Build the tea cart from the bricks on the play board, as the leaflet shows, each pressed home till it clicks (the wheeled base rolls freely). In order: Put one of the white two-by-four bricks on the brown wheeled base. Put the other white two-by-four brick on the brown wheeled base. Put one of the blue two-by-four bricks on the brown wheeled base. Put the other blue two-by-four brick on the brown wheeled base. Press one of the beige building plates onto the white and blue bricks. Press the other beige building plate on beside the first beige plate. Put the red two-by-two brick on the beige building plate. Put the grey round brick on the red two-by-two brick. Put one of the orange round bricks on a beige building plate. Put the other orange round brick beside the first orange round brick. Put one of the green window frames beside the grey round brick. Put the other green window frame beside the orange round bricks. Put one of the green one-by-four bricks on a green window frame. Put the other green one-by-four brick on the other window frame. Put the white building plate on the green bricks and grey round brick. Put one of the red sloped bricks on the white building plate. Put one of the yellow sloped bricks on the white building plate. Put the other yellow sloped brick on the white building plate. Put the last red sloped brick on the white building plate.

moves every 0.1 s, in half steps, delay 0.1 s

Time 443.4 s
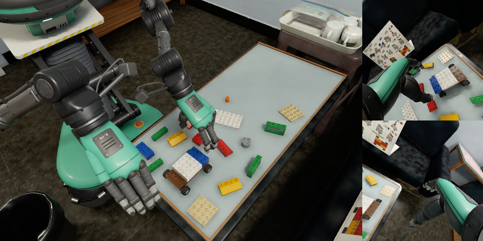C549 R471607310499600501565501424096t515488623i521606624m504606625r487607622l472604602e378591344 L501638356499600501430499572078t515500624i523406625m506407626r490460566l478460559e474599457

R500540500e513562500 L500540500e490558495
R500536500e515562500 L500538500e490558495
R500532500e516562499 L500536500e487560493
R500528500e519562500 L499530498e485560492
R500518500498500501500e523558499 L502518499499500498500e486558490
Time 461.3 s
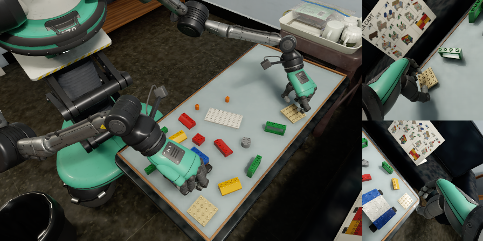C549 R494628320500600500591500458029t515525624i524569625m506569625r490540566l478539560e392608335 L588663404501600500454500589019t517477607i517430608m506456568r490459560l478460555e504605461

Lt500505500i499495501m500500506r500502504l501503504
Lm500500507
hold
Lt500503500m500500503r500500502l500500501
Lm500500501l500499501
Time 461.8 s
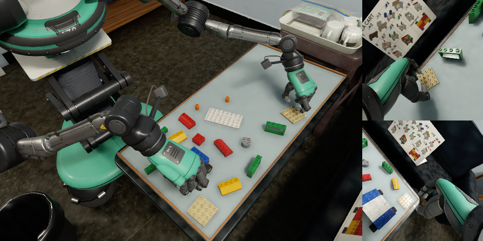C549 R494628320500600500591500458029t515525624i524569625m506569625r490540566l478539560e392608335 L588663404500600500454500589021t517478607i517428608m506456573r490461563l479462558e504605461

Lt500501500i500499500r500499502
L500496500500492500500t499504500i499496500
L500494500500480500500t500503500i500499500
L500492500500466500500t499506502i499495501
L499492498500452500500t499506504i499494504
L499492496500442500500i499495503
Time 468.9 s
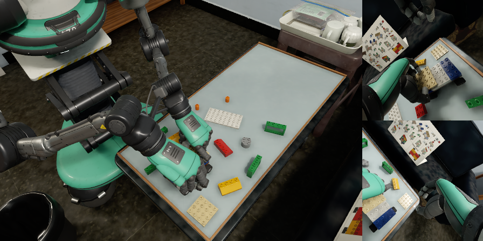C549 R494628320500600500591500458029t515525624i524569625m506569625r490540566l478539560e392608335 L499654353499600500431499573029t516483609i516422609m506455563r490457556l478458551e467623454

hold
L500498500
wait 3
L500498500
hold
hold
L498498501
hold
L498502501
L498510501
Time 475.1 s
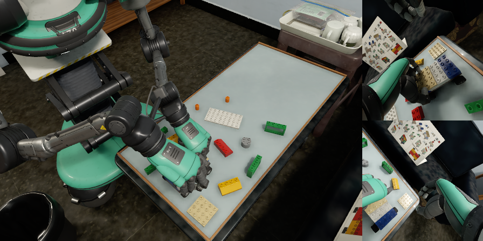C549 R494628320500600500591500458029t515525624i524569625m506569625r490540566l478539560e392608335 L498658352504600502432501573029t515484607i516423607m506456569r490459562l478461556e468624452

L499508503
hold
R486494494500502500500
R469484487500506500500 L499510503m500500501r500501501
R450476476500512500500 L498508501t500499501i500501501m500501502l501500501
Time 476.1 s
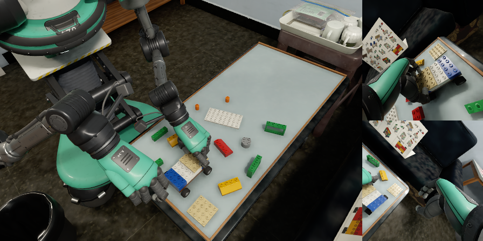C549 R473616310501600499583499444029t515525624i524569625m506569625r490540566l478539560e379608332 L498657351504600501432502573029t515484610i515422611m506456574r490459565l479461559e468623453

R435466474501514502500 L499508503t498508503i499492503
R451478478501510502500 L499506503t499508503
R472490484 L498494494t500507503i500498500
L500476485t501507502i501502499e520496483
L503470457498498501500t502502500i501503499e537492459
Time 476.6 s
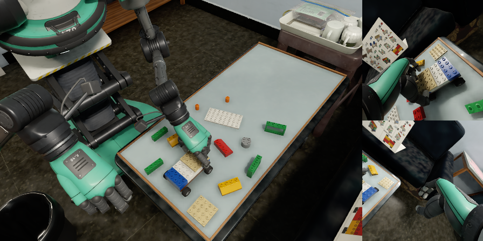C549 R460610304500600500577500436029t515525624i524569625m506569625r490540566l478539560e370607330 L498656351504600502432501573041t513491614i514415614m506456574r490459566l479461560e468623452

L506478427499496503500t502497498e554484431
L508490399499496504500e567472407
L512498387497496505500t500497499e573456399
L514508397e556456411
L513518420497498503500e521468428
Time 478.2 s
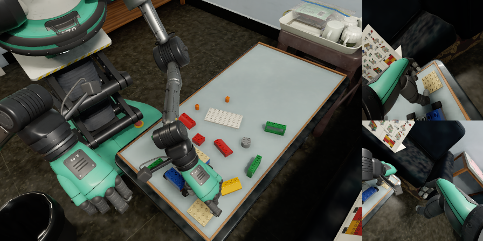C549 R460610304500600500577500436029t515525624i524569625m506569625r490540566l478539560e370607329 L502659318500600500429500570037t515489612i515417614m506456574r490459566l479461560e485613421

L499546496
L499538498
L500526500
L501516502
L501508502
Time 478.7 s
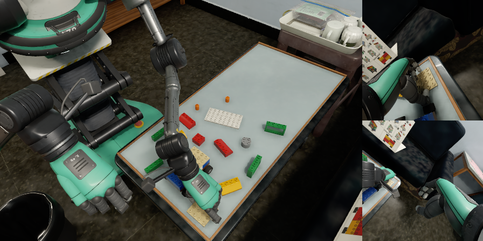C549 R460610304500600500577500436029t515525624i524569625m506569625r490540566l478539560e370607329 L502670317500600500429500570037t515489612i515417614m506456574r490459566l479461560e483613420

L501506502i500502498
Lt500494499i500506499m500500499l500500499
L500506500t500494500m500500498r500500498l500500498
L499506503i500504501
L499504503m500500498
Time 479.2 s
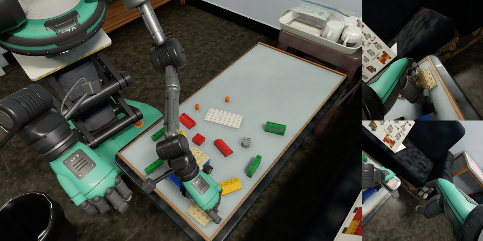C549 R460610304500600500577500436029t515525624i524569625m506569625r490540566l478539560e370607330 L502671317500600500429500570036t515488612i515419613m506456573r490459565l479461559e482613420

L499504503500500500500t501495500i501504500r500500499l500500499
L501502502
R500498500 L500498500
L500492500
L500482500t500494499i500506499m500500499r499500499
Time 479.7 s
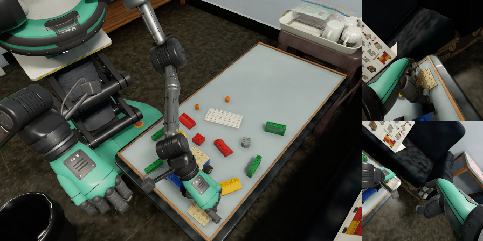C549 R460610304500600500577500436029t515525624i524569625m506569625r490540566l478539560e370607329 L502670318500600500429500570035t515487612i515419613m506456571r491459563l478461557e482614421

L500474500
L499468498t500493499i501507499m500500498r500500498l501499499
L499472498t500492498i501508498
L500484500t500491498i501509498l500499498
Lt500490498i501510498m500500499l500500499
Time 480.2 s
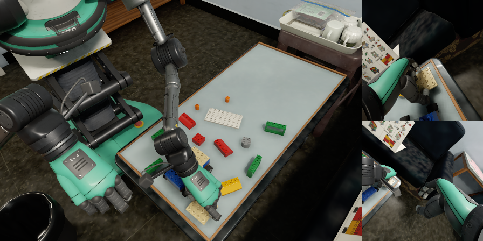C549 R460609304500600500577500436029t515525624i524569625m506569625r490540566l478539560e370607329 L502664317500600500429500570035t515487612i515419613m506456569r490459562l479460556e483613421

hold
Lt501489498i502512497m500500499r500499499l500500499
Lt501488498m500500499
L500498500
L500484500t500486498i502514497m500500499r499500499
L498466501
L488454510497504503500t500485497i502516496m500500498r500500499l501500499e517498514
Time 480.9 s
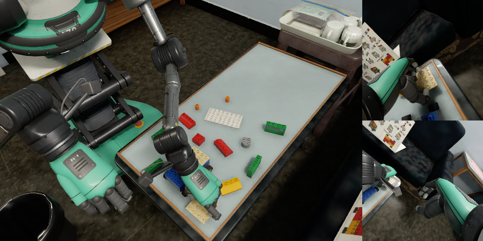C549 R460610304500600500577500436029t515525624i524569625m506569625r490540566l478539560e370607329 L502662317500600500429500570035t515487612i515419613m506456568r490459560l478460554e483613421

L474450523495506504500t501484497r500499499e524500530
L461460550495506504500t501483496i502517495e517512553
L452476574497504505500e505520574
L452492580497504505500t501481496i502519495m500500499r500500499l500499499e499520578
L458500572
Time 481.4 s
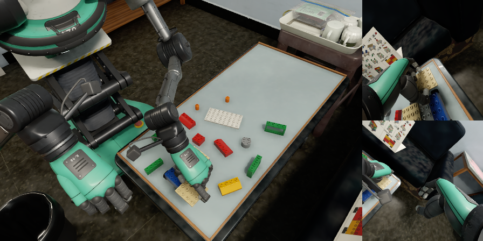C549 R460610304500600500577500436029t515525624i524569625m506569625r490540566l478539560e370607330 L494652327497600496431501573035t515487612i516419613m506456566r490458559l479460554e487615432

L468506556499502503500t501480495i503520494m500499499r500500498l500499499
L477508541
L489510525501502502500t501478495i503522494m500499499r500499499l500500499
L495510510
Lt501477494i502523493m500500499r500499499
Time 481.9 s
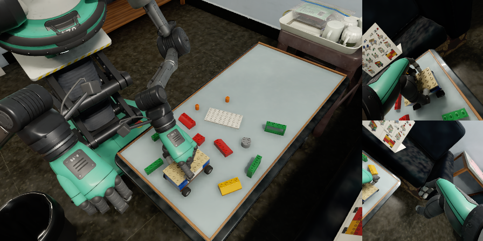C549 R460609304500600500577500436029t515525624i524569625m506569625r490540566l478539560e370607329 L487653340496600494433502574035t515487612i516419613m506455565r490458557l478459552e486618445

L501502502
hold
hold
L501506502501498502500
L503514501499496503500
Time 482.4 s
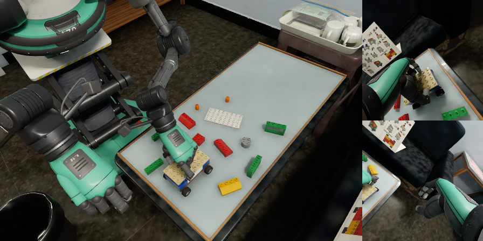C549 R460609304500600500577500436029t515525624i524569625m506569625r490540566l478539560e370607329 L487654341495600494433501574035t515487612i515419613m506455564r490457557l478459552e486618446

L503512501
L503506503
L501504504
L501504502
L502502499
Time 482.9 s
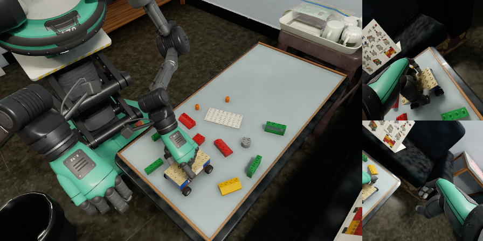C549 R460609304500600500577500436029t515525624i524569625m506569625r490540566l478539560e370607329 L487656341494600494432501573035t515487612i515419613m506455564r490457557l478459552e485618447

L503502497
L503502497
L503502497
L502504499
L500506500
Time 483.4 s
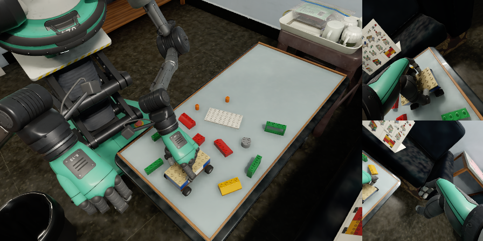C549 R460609304500600500577500436029t515525624i524569625m506569625r490540566l478539560e370607330 L488656341494600494432501573035t515488612i515419613m506455564r490457557l478459552e486618447

L499506503
hold
hold
L500498500
L500492500
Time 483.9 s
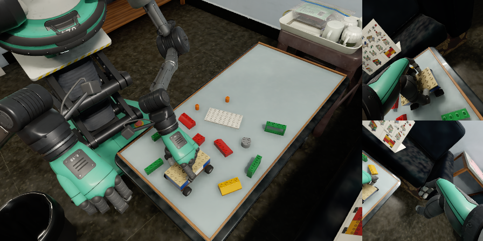C549 R460609304500600500577500436029t515525624i524569625m506569625r490540566l478539560e370607330 L488656341494600493432501573035t515487612i515419613m506455564r490457557l478459552e485618447

L498492501500502500500
hold
L499502503
L501504502
L503504501t500476494i504523492m500500499l500499499
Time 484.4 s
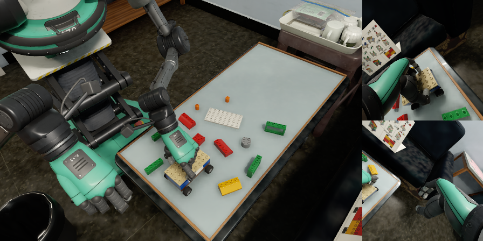C549 R460609304500600500577500436029t515525624i524569625m506569625r490540566l478539560e370607329 L488656341494600494432501574035t515487612i515419613m506455564r490457557l478459552e486618447

L503504503
L501502502
L501500497
hold
L503500497
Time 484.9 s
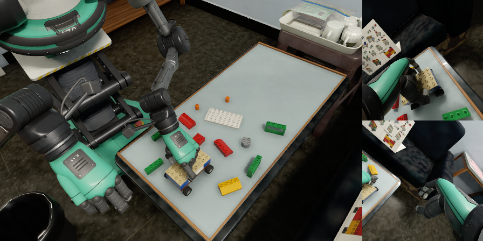C549 R460609304500600500577500436029t515525624i524569625m506569625r490540566l478539560e370607329 L488656341494600494432501574035t515487612i515419613m506455563r490457556l478458551e486618447

L500500500
hold
hold
L498502501
hold
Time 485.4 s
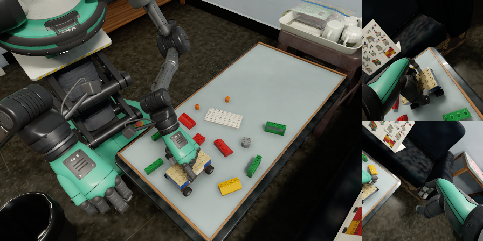C549 R460610304500600500577500436029t515525624i524569625m506569625r490540566l478539560e370607329 L488656341494600494432501574035t514487612i515419613m506455563r490457556l478458551e486618447

L499506503499500498500
L497514505497500497500
L497522505496502493500
L497530503497502490500
L499536503501500491500t502477495
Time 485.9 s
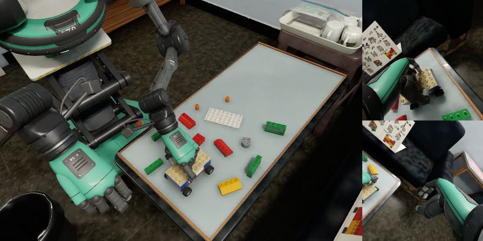C549 R459609304500600500577500436029t515525624i524569625m506569625r490540566l478539560e370607330 L488657341497600491433505574035t515487611i515418613m506455563r490457556l478458551e485618448

L500540500508500493500
L501542502516500499500
L503540503519498507500e503500478
L506540505515498514500
L506538506508500518500
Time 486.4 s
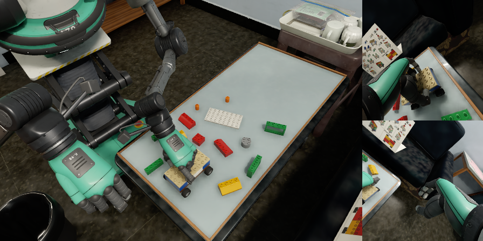C549 R459609304500600500577500436029t515525624i524569625m506569625r490540566l478539560e370607330 L488658340500600497433502574036t515488610i516419611m506455563r490457556l478458551e485618444

L505536509500500519500
L504536511492500513500t501476497i502519498
L502536512487498506500
L500536513488498495500t501475496i502520497
L499536509494500489500
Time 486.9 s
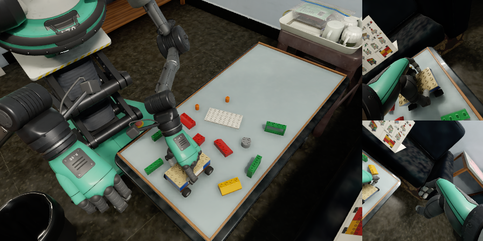C549 R459609304500600500577500436029t515525624i524569625m506569625r490540566l478539560e370607330 L488658340489599490433500574037t515489610i516420611m506455563r490457556l478458551e486618448

L497536505508500485500t501480499i502518497m500500501
L499536504513498488500
Lt501481499l501501501
Lt501485500i502514498m500500501r500501501
Lt500489501i501510499m500501502r500501502l501501502
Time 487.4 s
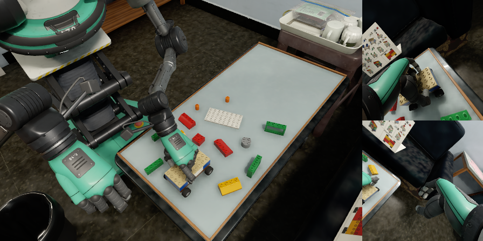C549 R459609304500600500577500436029t515525624i524569625m506569625r490540566l478539560e370607330 L488658340498600490433506574037t515488609i515419612m506455564r490457556l478458551e484619448

Lt500493502i500506501m500501503r500501503l501501502
Lt500495502i500505501m500501504r500501503l500501503
L502536506505500496500
L500540506508500493500t500494501m500500503r500501502l500501502
L499540504513498496500
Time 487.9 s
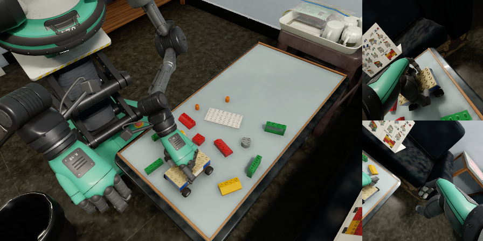C549 R459609304500600500577500436029t515525624i524569625m506569625r490540566l478539560e370607329 L488659340500600490433507574037t516490611i516418610m506456568r490459560l478460554e484619448

L501540504520498504500
L502540506522500510500
L504534505515500514500
L504522505510498512500
L502524506506500505500t500491499i501509499
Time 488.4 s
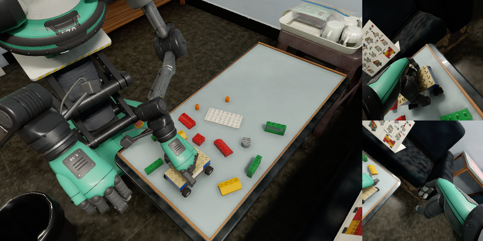C549 R459609304500600500577500436029t515525624i524569625m506569625r490540566l478539560e370607329 L488661340498600499433499574038t516490612i515416613m506457569r490459561l478461555e483619444

L497524505501500496500
L496524508495500491500t500489498i501510499m500499501
L498524507494500495500
L500522506498500507500t500489499i501513499m500500499l500499500
L501522504501500510500
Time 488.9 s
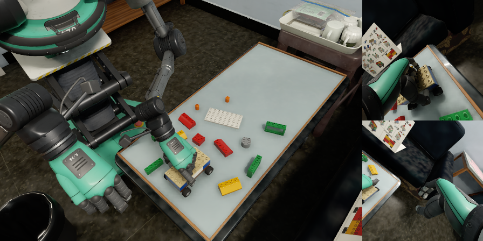C549 R459609304500600500577500436029t515525624i524569625m506569625r490540566l478539560e370607329 L488662341503600495433506574038t515488611i515415613m506456570r490459561l478461555e483619446

L501522504502500508500t501488499i502515498m500500498r500499499l501499499
hold
Lt501486498i502516497m500500498r500499498
hold
L499518504t501484498i502518497m500501498l500500499
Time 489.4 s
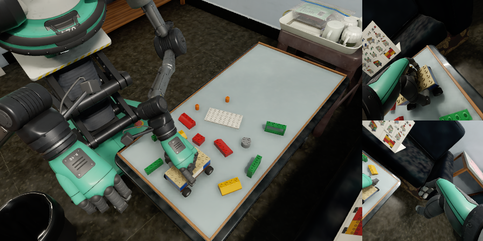C549 R459609304500600500577500436029t515525624i524569625m506569625r490540566l478539560e370607329 L488662341500600494433504574038t515489612i515416613m506455569r490458560l479460555e483619447

L499508504
L499504504t500492499i501509499m500500499
L497502503t500500499i500501500m500500501l500500501
L497502503t500501500i500500501
L499500503
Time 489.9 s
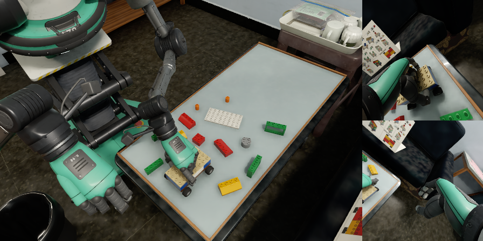C549 R460609304500600500577500436029t515525624i524569625m506569625r490540566l478539560e370607329 L488661341499600495433503574039t515489612i515415613m506455568r490458559l479459554e483619447

L501498502i500502500
L500498500t500499500
L500496500i500503499e508496498
Li500503500
L501486497
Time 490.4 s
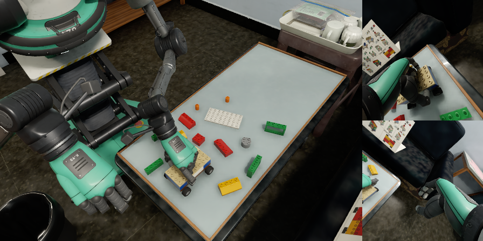C549 R460609304500600500577500436029t515525624i524569625m506569625r490540566l478539560e370607329 L488661341498600496433502574040t515490612i515414613m506455569r490458559l479459555e484619447

L501470497i500504500
L501454497
L503446501i501504500
L503452501t500498500
L502476499i501504500
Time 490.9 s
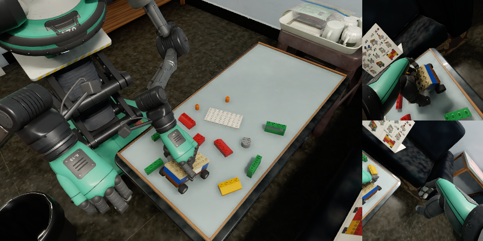C549 R460609304500600500577500436029t515525624i524569625m506569625r490540566l478539560e370607329 L488652341498600495433502574040t515490612i515415614m506455569r490458559l479459555e485618445

hold
Li500505499
hold
hold
Lt500500499i500501500
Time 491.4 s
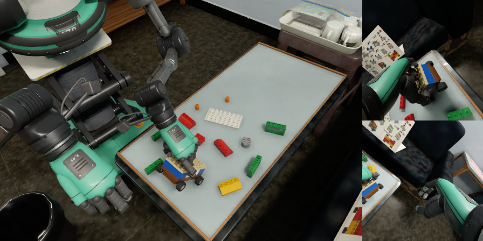C549 R460609304500600500577500436029t515525624i524569625m506569625r490540566l478539560e370607329 L488649341498600496433502574039t516489613i515415613m506455569r490458559l479459555e486618445

Lt500502503i501497505m500501505
Lt501507508i500490510m499500523r500500502
Lt500515511i506481509m499474548r500502503l500500501
Lt497519507i505487506m500450549r500501505l500500502
Lt498514503i506492502m501441531r500501505
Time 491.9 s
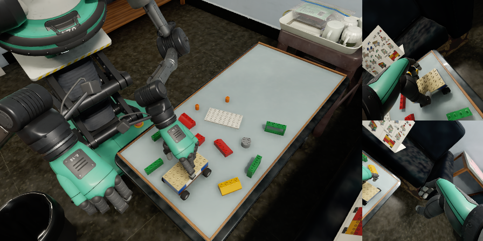C549 R460609304500600500577500436029t515525624i524569625m506569625r490540566l478539560e370607329 L488649341498600496433502574054t516497621i516403623m505455595r490459561l478459555e486618445

Lt501506500i505498500m501465509l500500502
Lt501503500m501481500
Ll500500502
Ll501501502
hold
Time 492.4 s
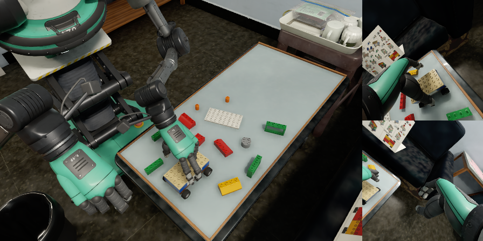C549 R460609304500600500577500436029t515525624i524569625m506569625r490540566l478539560e370607329 L488649341498600496433502574096t515512623i524398626m506395625r490460566l478460558e486618445

Ll500501501
Lt500498501i500498499m500501500
L502498514t500492502i500502500m500505500
L507498536500498500500i500502500m500506500
L519498559502496499500t500492501i500500499m500505500
L529500579504494499500t500495500i500498498m500506500e521486573
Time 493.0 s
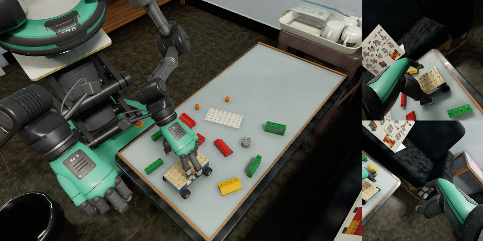C549 R460610304500600500577500436029t515525624i524569625m506569625r490540566l478539560e370607329 L489649344498600496432502574090t515506624i523404627m506398625r490460566l478461559e486618448

L537500597504492499500t500496500i500502498m500510500e527474592
L544496612504492499500t500496500i501499499m500511500
L543500608504494499500t500491500i501491498m500512500
L539512588504494499500t500498500i500495499m500501500
L526524557504496499500t500490500i500504500m500503500r500500499l501500499
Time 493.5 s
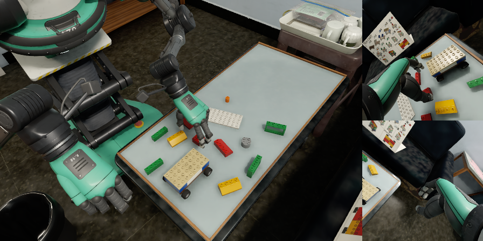C549 R460609304500600500577500436029t515525624i524569625m506569625r490540566l478539560e370607329 L499649370500600498428501570076t515498625i524403626m506411625r490460566l478461559e492610473

L510532526t500499500i500502500m500503500r499500500l501500500
L502526508t500494500i500505500m500509500
Lt500492500i500508499m500505500r500500501
L500502500i500510500m500505500
Lt500498500i500510500m500503500
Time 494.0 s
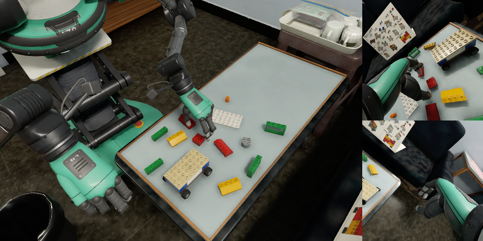C549 R460610304500600500577500436029t515525624i524569625m506569625r490540566l478539560e370607329 L502654378500600500427500568062t515490625i524408626m506419625r490460566l479461559e492606481

Lt500498500i500511500
Lt500491499i500504500m500505499r500500499l500500499
Lt501476495i499508499m500512497r500500497l500500497
Lt500501500i500501500m500501500r499500500l500500501
L501512502t500508501i500502500m500496501r500500501l500500501
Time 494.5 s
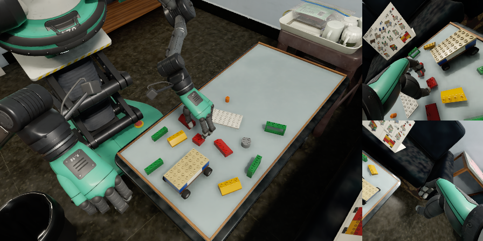C549 R460609304500600500577500436029t515525624i524569625m506569625r490540566l478539560e370607329 L502655378500600500427500568038t515477624i523420626m506426624r490460565l479461558e492606481

L501536504t499513502
L503552501
L502550499
L499538498
L497524499500498500500e498504494
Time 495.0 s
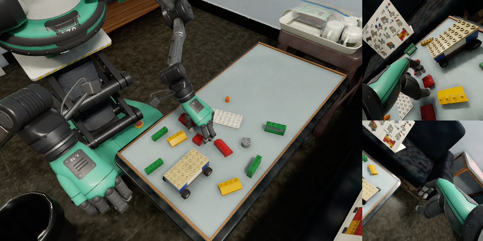C549 R460610304500600500577500436029t515525624i524569625m506569625r490540566l478539560e370607329 L503664378500600500427500568046t515484625i523422626m506422625r490460566l479461559e490607481

L499512498t500494500i500505500m500505500
L500506500500500500500
L500500500t500493500i500510500m500509500
L501498502t500495500i500506500m500505500
L501496502t500491500i500509500m500508500
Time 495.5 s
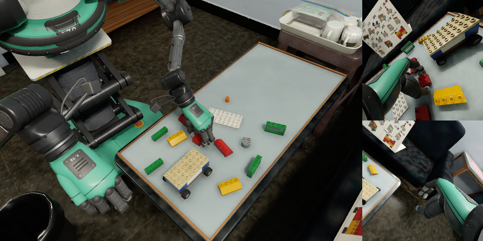C549 R460609304500600500577500436029t515525624i524569625m506569625r490540566l478539560e370607329 L503668378500600500427500568035t515478625i523428626m506428625r490460566l479461559e490608480

L498498501t500489500m500511500
Lt500494498i500504499m500503499
L497498499t502479493i499510497m500508496r500500498l500500498
L499494498t504466486i498516494m499514492r500500497
L501484497t504463484i497518493m499516492l501500497
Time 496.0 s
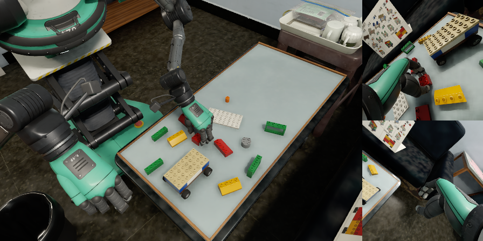C549 R460609304500600500577500436029t515525624i524569625m506569625r490540566l478539560e370607329 L502667378500600500427500568027t515475625i524433626m507433626r490460566l479461559e490608480

L502474499t504463484i497521493m499519492r500500497
L500462500r500500497l501499498
L500464500l501499498
Lr500500497l500500498
Ll500500498
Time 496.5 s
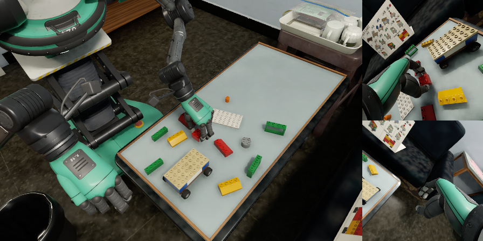C549 R460609304500600500577500436029t515525624i524569625m506569625r490540566l478539560e370607329 L503660378500600500427500568025t515473624i524433626m507433625r490460561l479460555e491607480

Lr500500497l500500498
hold
L500488500t505463485r499499498l500499498
L498468501
L497450490
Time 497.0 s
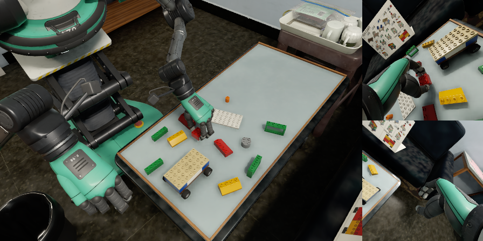C549 R460610304500600500577500436029t515525624i524569625m506569625r490540566l478539560e370607329 L503658378500600500427500568025t515473624i524434626m507433625r490460557l479459552e491607480

L493440471t505463484r500499499l500499499
L488450443
L479472414498500501500
L475490401r500498499e488538397
L475498407498500501500e489526405
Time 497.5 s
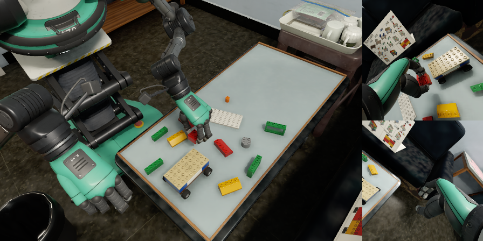C549 R460610304500600500577500436029t515525624i524569625m506569625r490540566l478539560e370607329 L499647363500600499427500568025t515474624i524434626m507433625r490459556l478458551e491612468

L479502427
L485508446
L491510465
L497508484
L501506496
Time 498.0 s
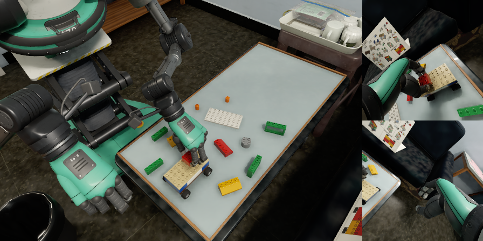C549 R460610304500600500577500436029t515525624i524569625m506569625r490540566l478539560e370607329 L495649347499600499427500568025t515474624i524434626m507433625r490457556l478458551e488617449

L500502500497500499500
hold
hold
hold
L499506503501500502500t506463484i497521492
L497510503
